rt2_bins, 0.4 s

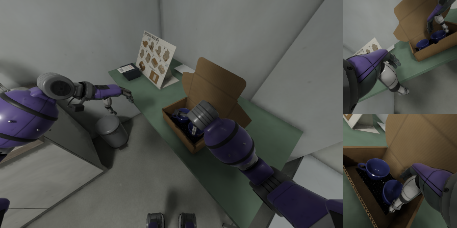R 446 -127 912, 0 0 -100, 88 -47 0, 92, tips 15 -7 125, 21 100 125, 4 101 126, -13 100 122. L 485 218 996, 12 -12 -99, -70 70 -17, 73, tips 15 -3 124, 21 -91 125, 4 -91 125, -12 -91 122. Base. Head 0 51. Camera 134 0 1370, 63 0 -77, 0 -100 0

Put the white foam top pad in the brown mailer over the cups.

0 126 133 163 122 114 125 9 128 128 128 128 128 128 128 128 128 128 128 128 128 128 128 128 128 128 60 128 128 128 128 128 128 128 128 128 128 128 128 128 128 128 128 128
